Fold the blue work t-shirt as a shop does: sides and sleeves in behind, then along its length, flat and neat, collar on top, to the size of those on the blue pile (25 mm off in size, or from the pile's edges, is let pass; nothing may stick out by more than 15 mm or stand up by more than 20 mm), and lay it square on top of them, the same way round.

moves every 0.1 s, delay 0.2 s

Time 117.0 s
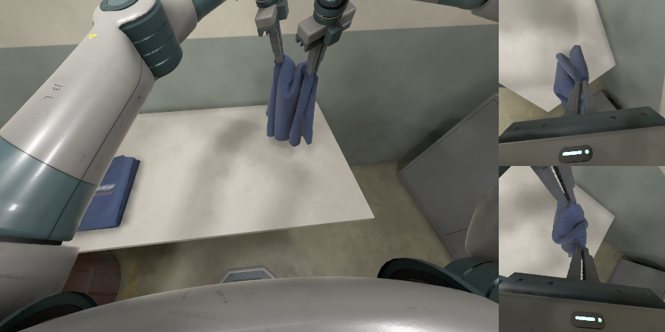C556 R549581394512593535586473543005e613520325 L526581413532593518527473593006e455533332 E495555

hold
hold
hold
L498499497
hold
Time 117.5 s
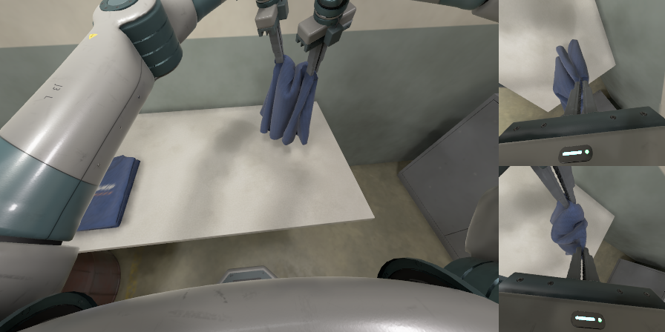C556 R549581394512593535586473543005e613520325 L526581413532593518527473593006e455533332 E495555

hold
hold
hold
hold
hold
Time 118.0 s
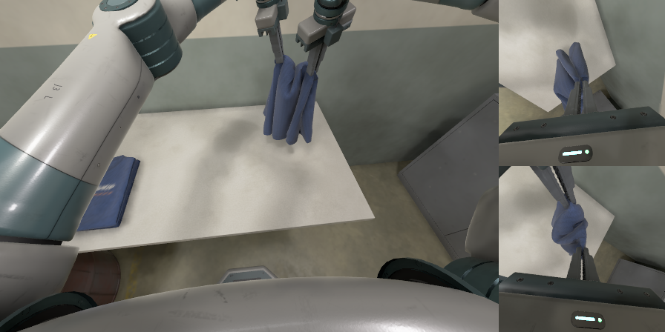C556 R549581394512593535586473543005e613520325 L526581413532593518527473593006e455533332 E495555

hold
hold
hold
hold
hold
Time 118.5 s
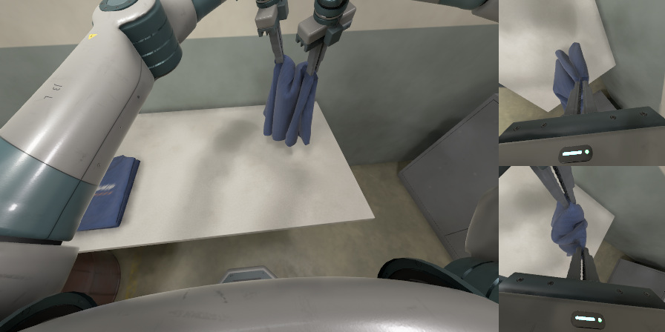C556 R549581394512593535586473543005e613520325 L526581413532593518527473593006e455533332 E495555

hold
hold
hold
hold
hold
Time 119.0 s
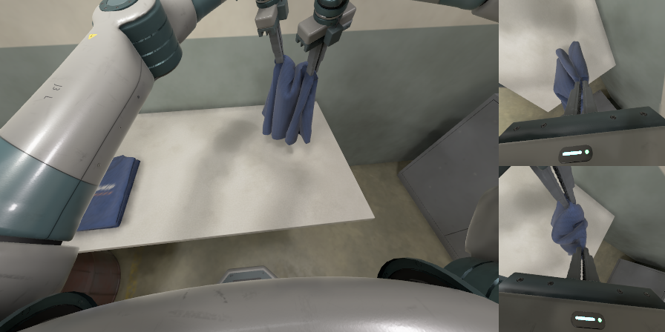C556 R549581394512593535586473543005e613520325 L526581413532593518527473593006e455533332 E495555

hold
hold
hold
hold
hold
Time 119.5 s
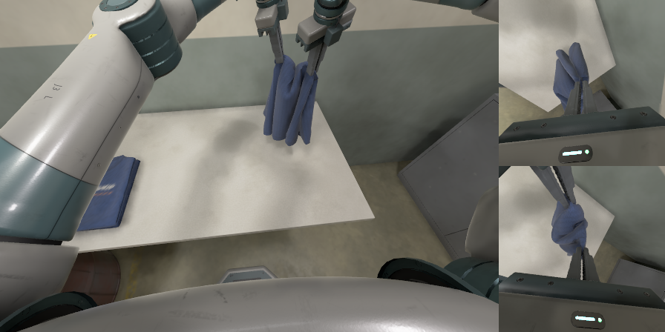C556 R549581394512593535586473543005e613520325 L526581413532593518527473593006e455533332 E495555

hold
hold
hold
hold
hold
hold
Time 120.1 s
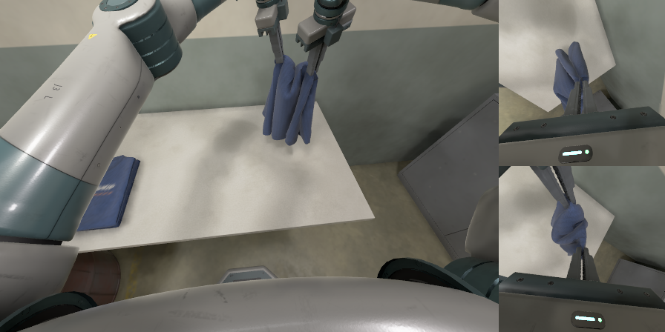C556 R549581394512593535586473543005e613520325 L526581413532593518527473593006e455533332 E495555

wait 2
R497499497500499500500 L494497497501501501500
R494500496500497500500 L489494497501502503500
R491501494500496500500 L484492497502502505500
R490501493500495500500 L481491497503503506500
R489501492500494500500 L478490497503503506500
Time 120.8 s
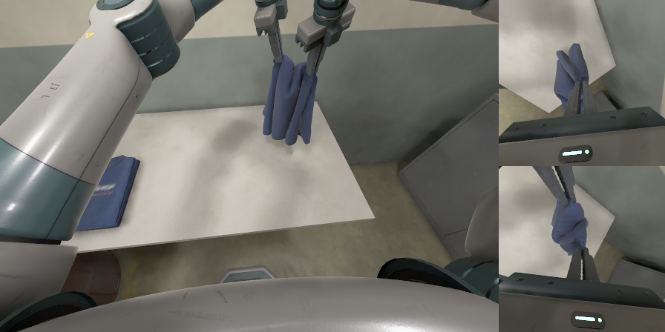C556 R548581394511593535585473545005e613520325 L524580413530594518528473592006e454533332 E495555

R488501492500493500500 L476489497504504507500
R487502492500492501500 L473487497504504507500
R486502491500492501500 L473487497504505508500
R486502491500492501500 L471486497504505509500
R485502490500492500500 L471486497504505509500
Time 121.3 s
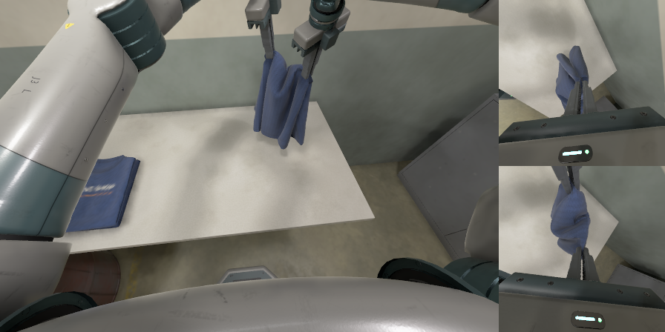C556 R544582391508593535581473552005e613520325 L516577413523595521535472589006e449530332 E495555

R485502490500491500500 L470485497504505509490
R484503490500491500500 L469485497504505509500e487487497
R484503490499491501500 L469486497504505510500
R485503490499491501500 L469486497504505510500
R486503490499491501500 L470485498504505509500
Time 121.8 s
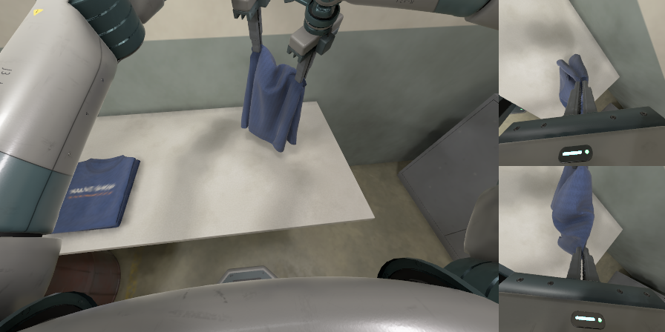C556 R539584388503593536574473562005e612521326 L505572412513596525544472585006e442525331 E495555

R486503490500491500500 L471486498504505509500
R486502491500492500500 L472486498504505508500
R486502491500492500500 L474487498504505508500
R487501492500493500500 L475488498503504508500
R488502492500493500500 L477489498503504507500
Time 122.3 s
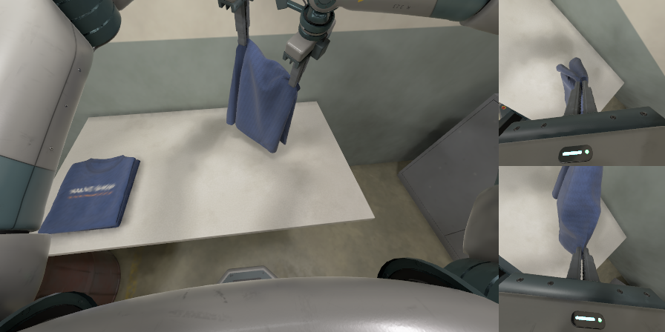C556 R533585385499594535567474570005e612522327 L494567412503595530553473580006e436520330 E495555

R490501493500494500500 L480490498503503507500
R492501493500494501500 L483491497503503505500
R494500495 L488493497502502504500
hold
hold
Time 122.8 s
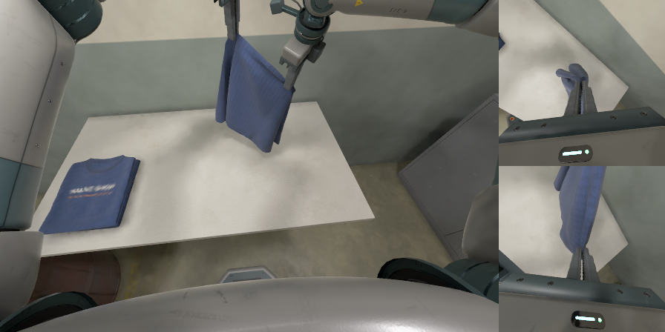C556 R530586383495594535560475576005e611523327 L486563412496594534559475577006e431517329 E495555

hold
hold
R499499498500500499500
hold
L499498499
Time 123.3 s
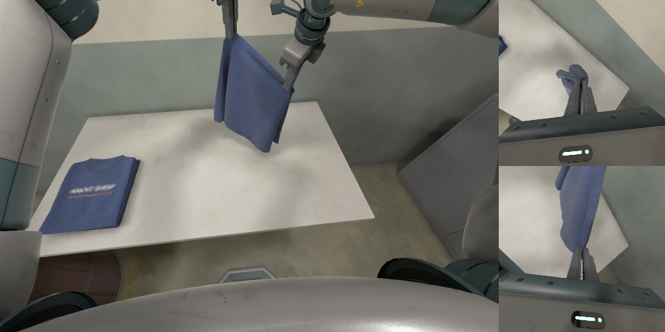C556 R529586383494593535560475576005e612524327 L485562412494594535560475576006e430516328 E495555

hold
hold
R499499499
hold
hold
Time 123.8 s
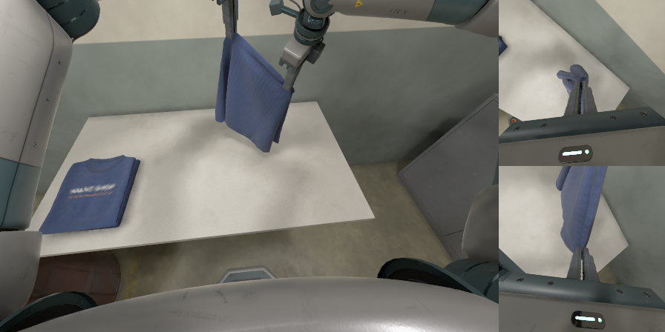C556 R529586382495594535560475576005e611523327 L485562412495594535560475576006e431516328 E495555

L498499498
hold
hold
hold
hold
hold
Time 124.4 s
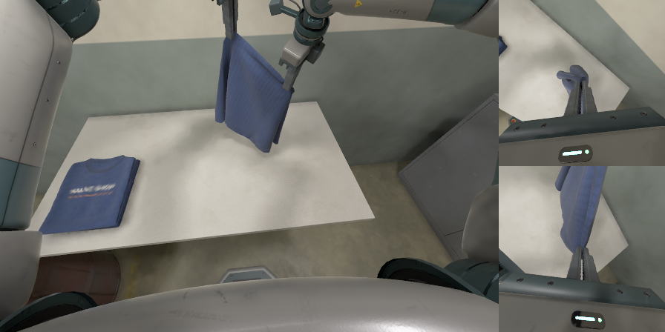C556 R529586383495594535560475576005e611523327 L485562412495594535560475576006e430517328 E495555

hold
hold
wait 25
R491502488499499500500 L491501488e489498499
R484504478499499501500 L484503478499500501500
R477507469e490498505 L477505469
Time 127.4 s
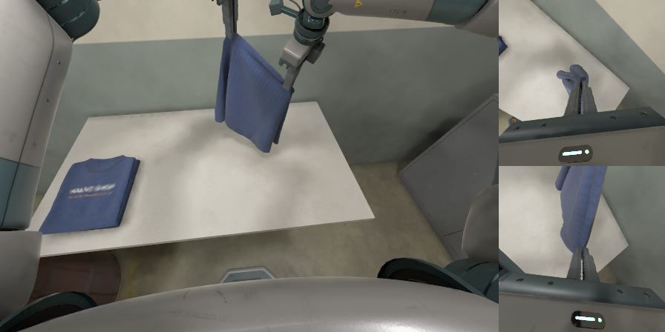C556 R529586383495594535560475576005e611523327 L485562412495594535560475576006e430517328 E495555

R474507466498499501500 L474505465498500501500
R474508465498499502500 L474505464498499501500
R475508466497499502500 L475506465497499502500
R476509466 L476506465
R476509466498499502500 L476506465497500502500
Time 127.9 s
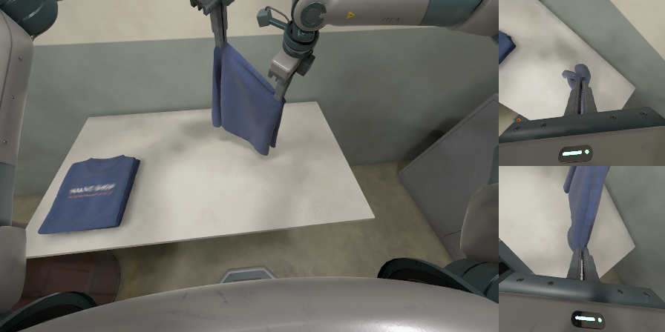C556 R521589372493594534559477577005e609522329 L477565401493594534559477577006e417515326 E495555

R475509465498499502500 L475506465498500502500
R474508465 L475506464498500502500e471499490
R474508465498499502500 L475506464498499502500
R475508466 L476506465498499502500
R479511470498499502500 L479509470497499502500
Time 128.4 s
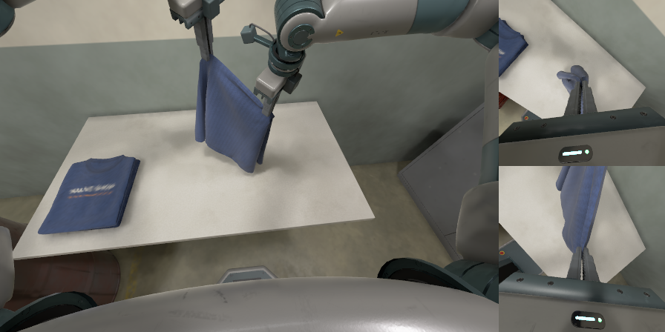C556 R511593359491594532559480578005e603523332 L468568388490594532560480578006e404516322 E495555

R483513476 L483512476
R491519488 L491518488499500501500
R500525499500500500500e496515505 L500524499500501500500
R508530511501500499500e504518503 L508530510502501499500
R515533519502501499500 L514533519
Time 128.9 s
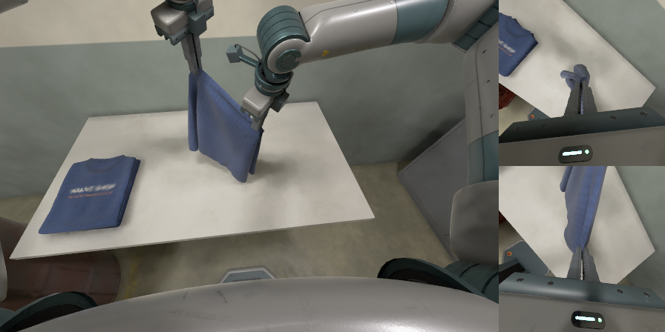C556 R505599350489595530559482579005e596524336 L461573379489595530559483579006e395517319 E495555

R518535523503501498500 L517536523503501498500
R519536524504501497500 L518536524504501497500
R518536524504501497500 L518537524505502497500
R518536523504501496500 L516537523505502496500e512525511
R518536523504501496500 L516538523504502496500
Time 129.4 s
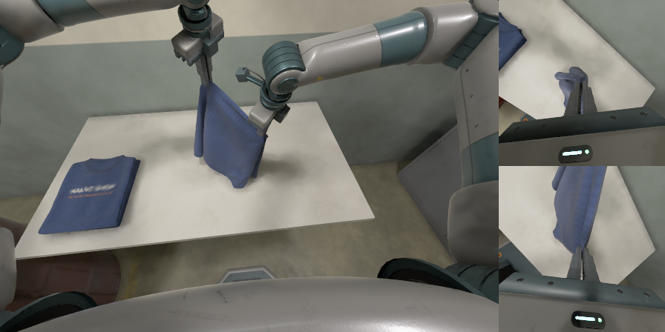C556 R510612358492594533560479577005e598532336 L466587387491594532559479578006e398525323 E495555

R518536523504501496500 L516538524504502496500
R518536523504501497500 L517537524504502497500
R517536523504501497500 L517538524505502497500
R518536523504501497500 L517537524505501497500
R518535523505501496500 L516537524505501496500
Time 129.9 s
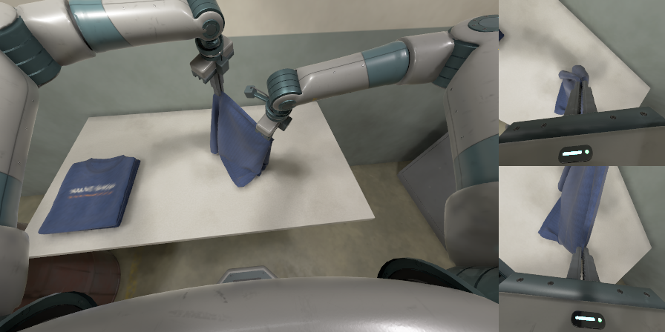C556 R517627367497593537560472575005e601541336 L473602397496593537560473575006e402535327 E495555

R518535523505501496500 L516537523505501496500
R517535523505501496500 L516538523505502496500
R517535523504501497500 L516537524505502496500e518528507
R518536523504501497500 L516538524505502496500
R518535524504501497500e495520501 L516537524
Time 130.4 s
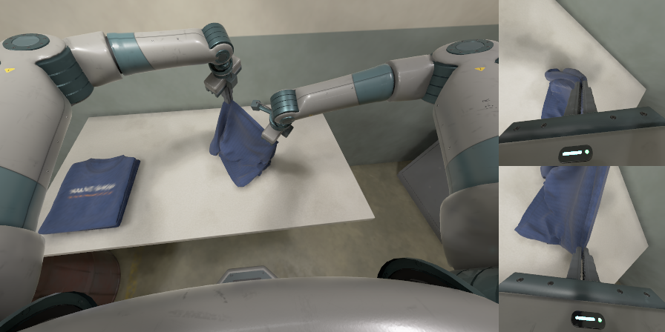C556 R524641377502590543560465572005e602550336 L479617407501591542560466572005e408546330 E495555

R518536523504501496500 L516537523504502497500
R517535523505501496500 L516537523505501497500
R517535523504501496500 L516537523505501496500
R517535523505501496500 L516537524505501496500
R517534523504501496500 L516537523505502496500
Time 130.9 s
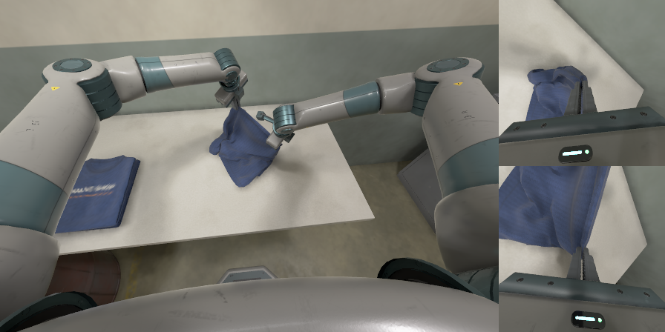C556 R531656387506588547559459570005e601559336 L486633417506588546559460570005e416557332 E495555

R517533521504501496500 L514538523505502496500
R515531519504501496500 L513539521505502496500
R513527515503501494500 L510541517503501494500
R511524511502501492500 L507543514502501492500
R509520507500501490500 L503546510500500490500
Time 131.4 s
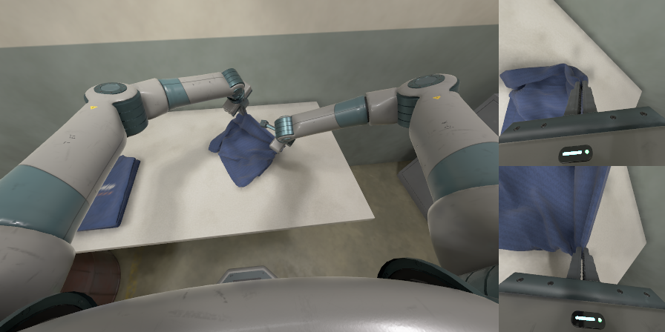C556 R537670396512585551558453566005e598567336 L492649426511585551559453566005e425569332 E495555

R508517505499501489500 L500547508500500489500e517537491
R507515503499501488500 L499548507500500488500e520538491
R507513502499501489500 L500545506500501489500
R505510501499500492500 L500533504500501491500
R503505500500500495500 L499518501
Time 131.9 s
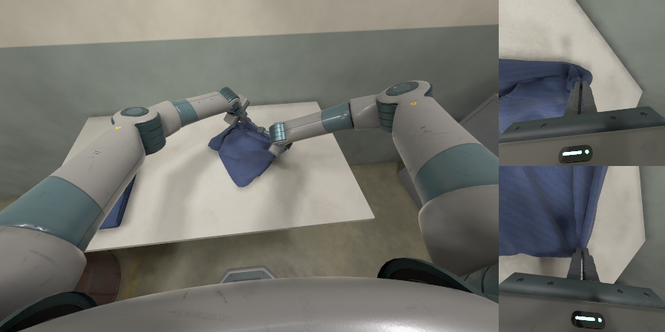C556 R541678399523583550552445566005e591572338 L494667431523583550552446566005e432583329 E495555

R501501499
hold
hold
hold
hold
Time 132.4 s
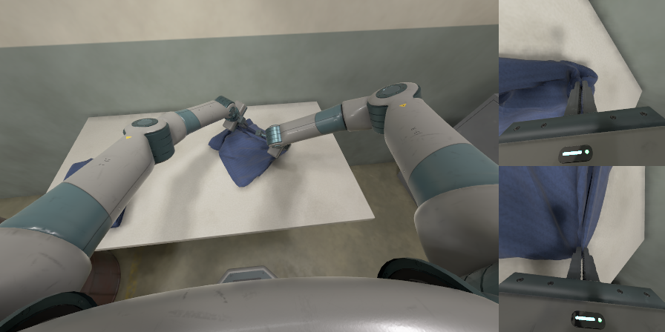C556 R542680399528582550549443566005e587574339 L494674432528582550549443566005e436590327 E495555

hold
R500499499 L500498497
R501499499
L500498497
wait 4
R500499499500500500514 L499498497500499500514
hold
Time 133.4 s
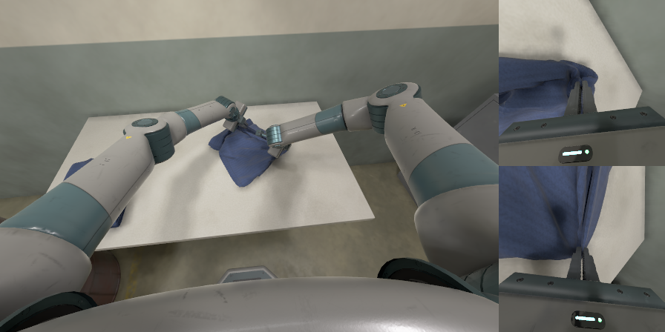C556 R542680399528582550549443566005e587574339 L494674432528582550549443566005e436590327 E495555

hold
R499499499
R499497499500500500520 L499497497500500500519
R498494498 L499494496
R498493495499501500500 L498490495499499500500
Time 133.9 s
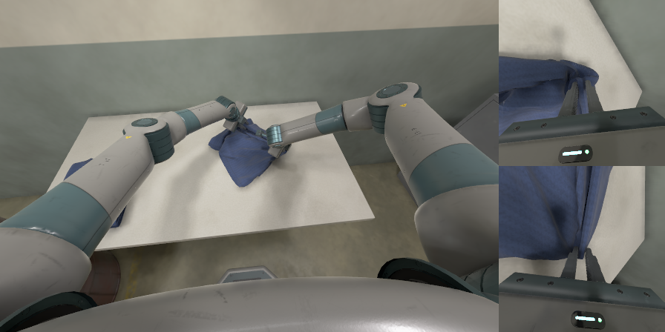C556 R542680399528582550549443566019e587574339 L494674432528582550549443566019e436590327 E495555

R498490495498502501500 L497486494498496500500
R498488494497503502500 L497482492496492499503
R498485494496504503500 L496480489495489499500
R499483494496505504503 L496479485494487499500
R499482494495505505500 L496479481493486499500
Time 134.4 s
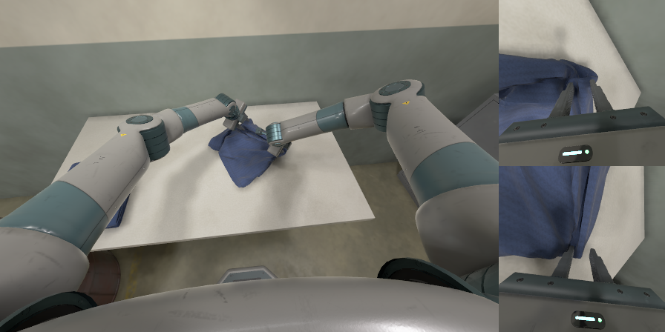C556 R542677398528583548551444566039e588572339 L494670431527583549546444569041e433587328 E495555

R500482493495506505500 L496479478492484499503
R501481492494506506500 L496480475491483499500e492481504
R502479491494506506500 L496482472490482499500e494483504
R503478491493507506500 L497483469490482499500
R504478489493507506504 L497485465490481499504
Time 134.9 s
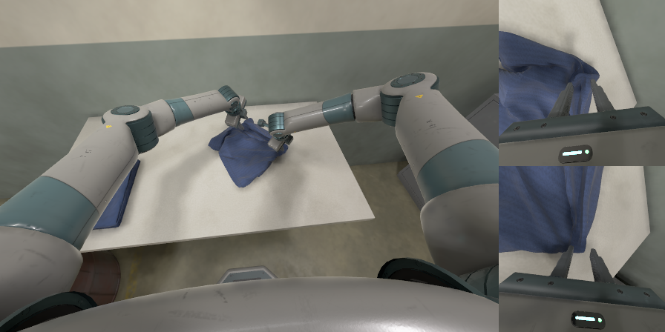C556 R542671396526588541558452565042e591567339 L492663424518587546531451581044e427581329 E495555

R505477489493507507500 L497486463489480499500
R506477488492507507500 L498487461489479498503
R507477488492508507500 L498488460488479498500
R508477488492508507504 L499490459488479498500
R508476488492508507500 L499491457488478499500
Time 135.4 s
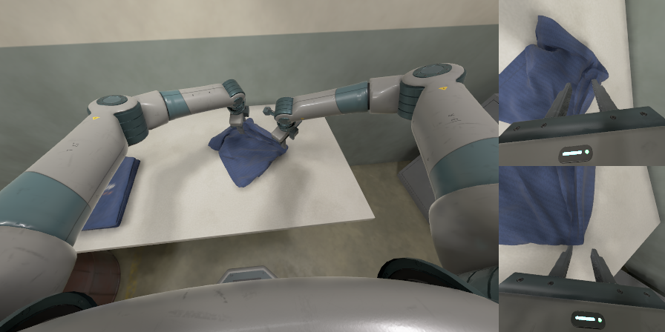C556 R544662393521593530568464564046e598561337 L491657411509592537507462592051e423575330 E495555

R509477487492508507500 L499493456488478499504e500496501
R510477487492508507500 L500494455488478499500e501497501
R511477487492508508503 L499496455488478498500e498499500
R512477487492508508500 L500497455488477498500
R512478487492508508500 L500498455488477498505
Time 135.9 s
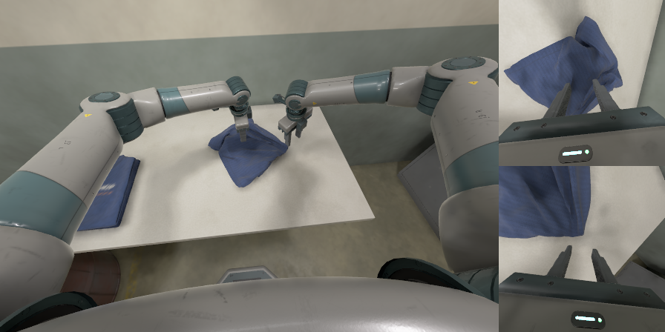C556 R547654388514597518578478559050e605557334 L491654395502597524478477595055e421573330 E495555

R512479487492508507500 L500498456488478499500
R512480487492508507503 L500499456488478499500
R513480487492508507500 L500500457488479499500
R514481487493507506500 L501502458490482499500
R514482488 L501503460493489499500
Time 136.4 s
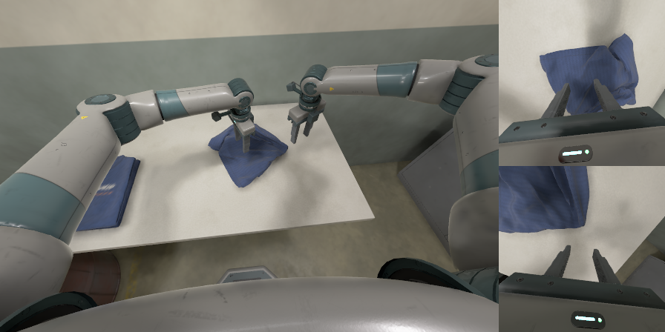C556 R552646384505600507585492551056e614553330 L491653378499600509449492586060e418575330 E495555

R515484488 L501505463496494499503e491507496
R514485489 L500506465
R515486489 L500507468
R514488490 L501508470
R515491490 L501510473
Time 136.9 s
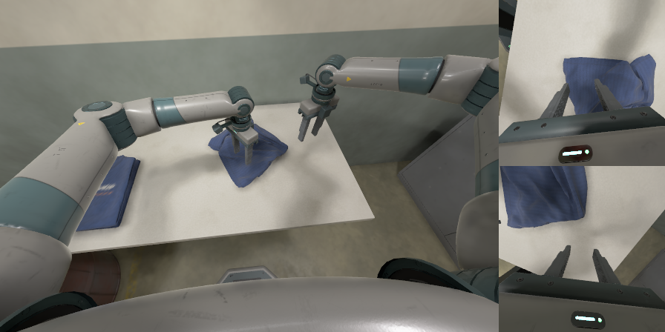C556 R558640379500600500589500546056e621551325 L492655363500600500436500577063e415578328 E495555

R514495491 L501512476
R512499492 L500514480
R509504494 L499515485
R505505496 L499513490
R502504497
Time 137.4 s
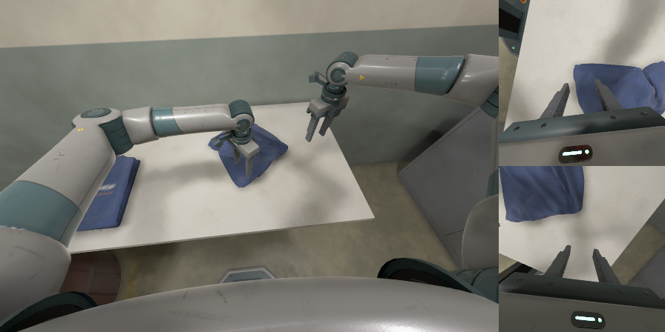C556 R564637376500600500589500546056e626550321 L493660354500600500436500577063e412582326 E495555

hold
R500500498
hold
hold
hold
hold
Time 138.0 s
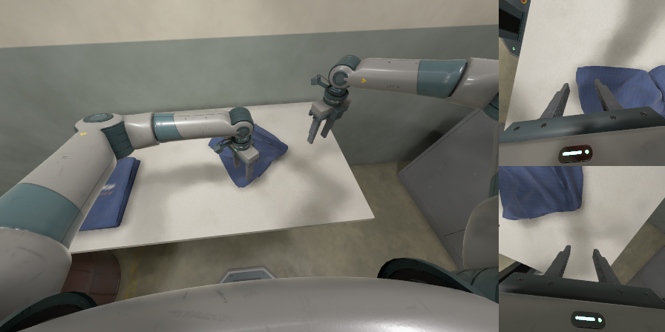C556 R566638376500600500589500546056e628551320 L493663351500600500436500577063e412584326 E495555

R498498499 L499500500
hold
L499500500
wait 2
L497516499500502500500
L496533498500503500500
L495545497500504500500
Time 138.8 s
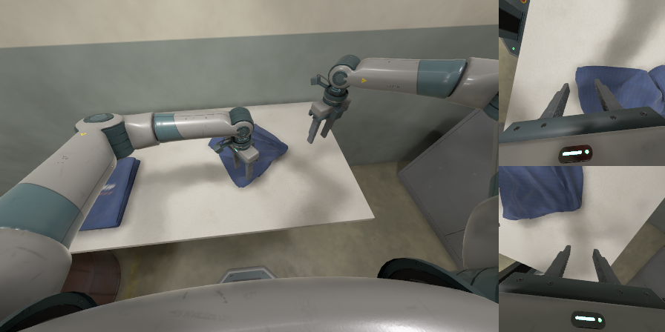C556 R565638376500600500589500546056e627551320 L493663352500600500436500577063e412585326 E495555

L494546496500504500500
L495540497501504500500e504519493
L496533497e504515495
L498525498501502500500
L499518498
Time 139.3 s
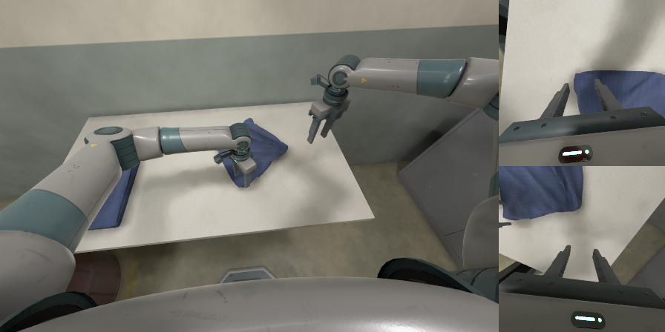C556 R565638376500600500589500546056e627551320 L491679351500600499440500580063e413592323 E495555

L499510499
L499504499500501500500
hold
hold
hold
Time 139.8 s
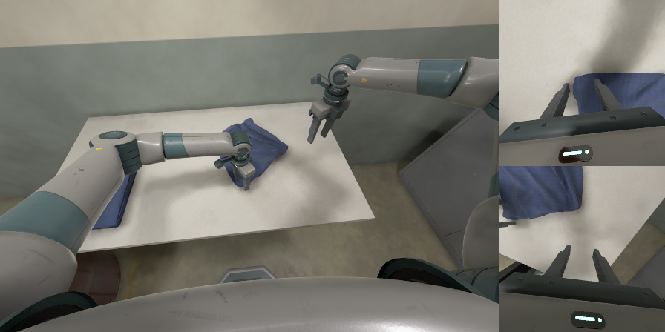C556 R565638376500600500589500546056e627550320 L491685351500600500441500581063e414595322 E495555

L500500499500500499494
hold
hold
L499500499
L499500499500500500495
hold
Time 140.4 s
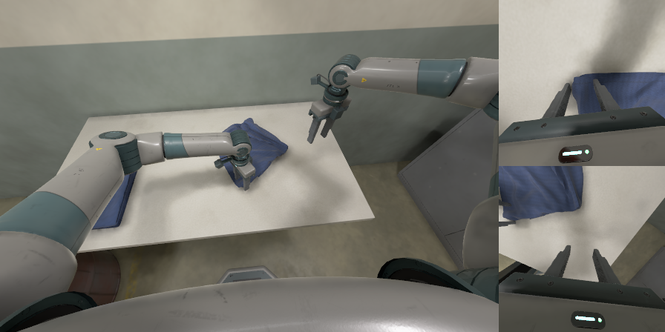C556 R565638376500600500589500546056e627550320 L491685351500600500441500581057e414595322 E495555

hold
hold
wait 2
L500500499500500500492
hold
L500500498500500500503
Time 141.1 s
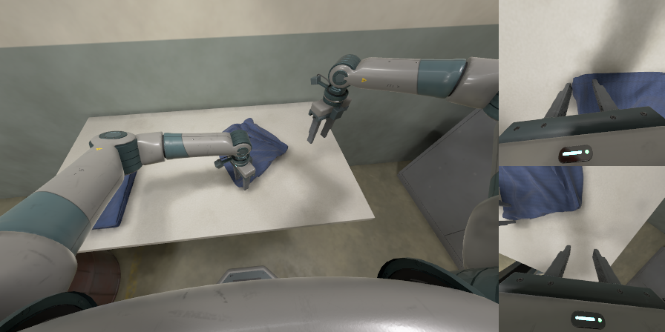C556 R565638376500600500589500546056e627550320 L491685351500600500441500581052e414595322 E495555

hold
L499500498500500499492
hold
L499500499500500499503
hold
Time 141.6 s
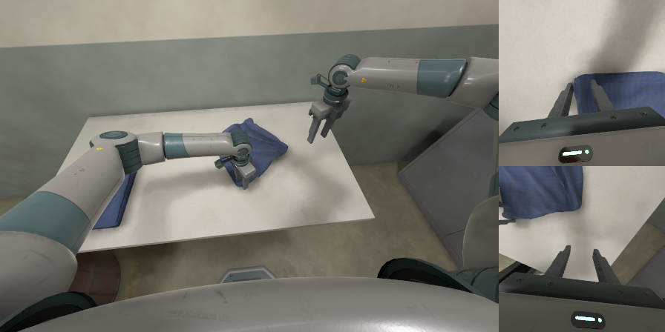C556 R565638376500600500589500546056e627550320 L491685351499600500441500581039e414595322 E495555

L499500499500500500492
hold
L499500498499500500503
hold
L500500499500500500492
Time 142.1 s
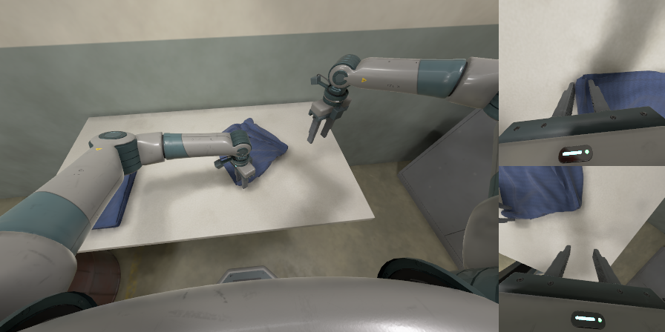C556 R565638376500600500589500546056e627550320 L491685351500600500442500581034e414595322 E495555

L499500499
L500500499500500500503
hold
L499500499500500499492
hold
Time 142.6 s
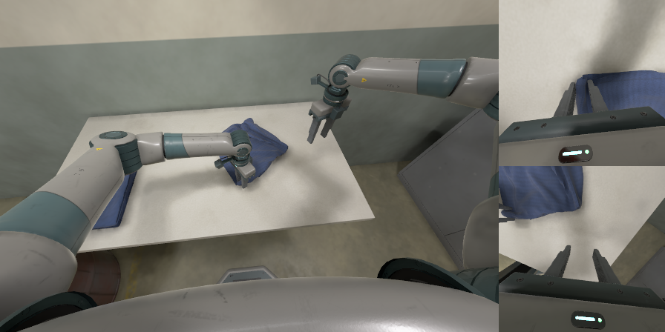C556 R565638376500600500589500546056e627550320 L491685351500600500442500581032e414595322 E495555

L499500498500500499503
hold
hold
L499500499500500500492
hold
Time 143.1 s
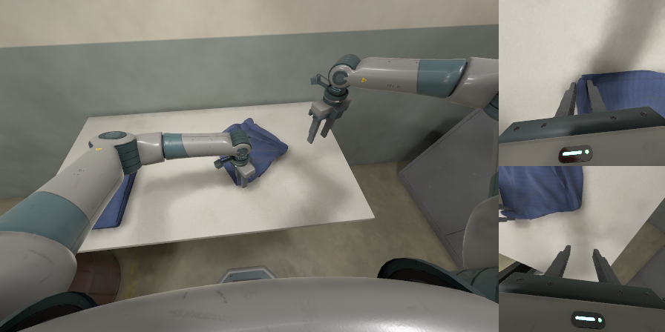C556 R565638376500600500589500546056e627550320 L491685351500600500442500581027e414595322 E495555

L499500499500500500503
hold
L499500499500500500492
hold
hold
